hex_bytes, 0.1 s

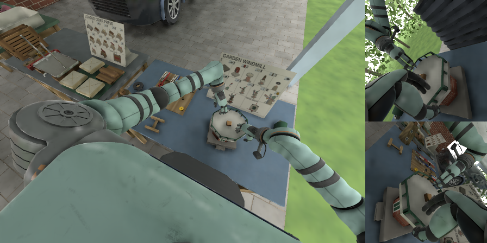R 274 557 216, 7 100 5, -47 -1 88, 36, tips 12 15 104, 18 62 105, 3 64 105. L 182 555 367, 7 100 4, -48 0 88, 36, tips 13 -15 104, 18 -63 106, 4 -63 105. Base. Head 28 60. Camera 733, -2 88 47, 100 2 0

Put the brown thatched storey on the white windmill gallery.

78C7D47927C58278678DE80080080080080080080080080087986E7927E47E57CC5F280081A8008007E98038007E3800800800800800800
